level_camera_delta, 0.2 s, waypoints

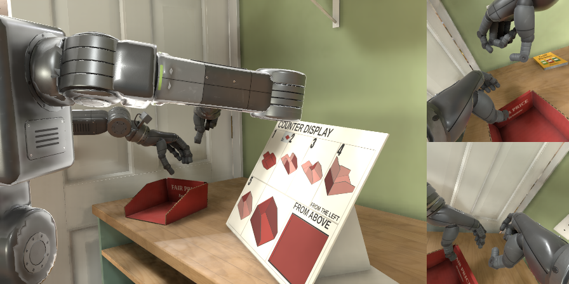R -55 138 1230, -20 89 42, -1 -43 90, 28, tips 16 18 106, 16 77 107, 6 44 75, -10 40 66, -22 39 60. L -108 222 1235, 44 90 -2, -65 30 -70, 60, tips 15 -9 124, 21 -84 125, 4 -84 125, -12 -85 122, -28 -87 109. Base. Camera 1202, 0 13 99, 100 3 0

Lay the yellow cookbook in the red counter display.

R504480484498501499501t500500500i500500500m500500500r500500500l500500500 L502496497501503503502t500501500i500499500m500499500r500499500l500500500 B500500500
